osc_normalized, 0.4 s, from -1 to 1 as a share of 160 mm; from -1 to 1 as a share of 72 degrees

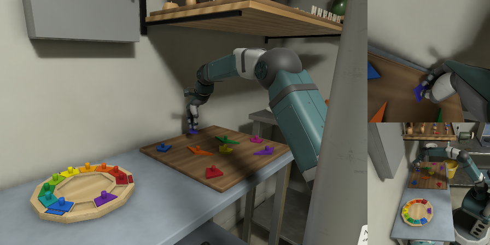R 714 120 73, -14 -2 -99, 98 16 -14, 7, tips 15 33 124, 24 56 126, 7 54 125. Base. Camera -216 356 367, 94 -20 -28, -20 -98 1

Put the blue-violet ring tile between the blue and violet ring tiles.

[-0.118, 0.133, 0.067, 0.040, 0.045, -0.070, 1.00, 0.000, 0.000, 0.000, 0.000, 0.000, 0.000, 0.000, 0.000, 0.000, 0.000, 0.000, 0.000]
